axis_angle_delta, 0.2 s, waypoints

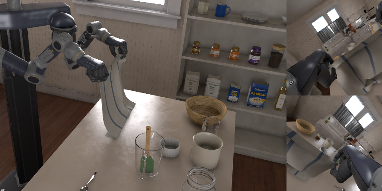R 455 261 275, 28 19 -94, 65 68 33, 0, tips 18 37 106, 19 50 107, 6 45 62, -10 43 56, -22 42 51. L 250 462 275, 48 20 -85, -73 -45 -52, 0, tips 14 -39 105, 20 -50 107, 7 -45 63, -10 -43 56, -22 -42 51. Camera 1602 -218 904, -75 46 -48, 48 87 7

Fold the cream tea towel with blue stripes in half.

right position: 1.9 1.9 3.8; rotation: 0.74 -0.67 0.00 5.0; thumb: 0.4 2.4 -1.6; index: 0.5 -2.0 -1.6; middle: 0.0 0.0 0.1; ring: 0.0 0.0 0.0; little: 0.1 0.0 0.1
left position: 1.8 1.9 3.8; rotation: 0.54 -0.45 0.71 4.9; thumb: 0.7 -2.2 -1.4; index: 0.5 2.1 -1.8; ring: 0.0 0.0 0.0; little: 0.1 0.0 0.0
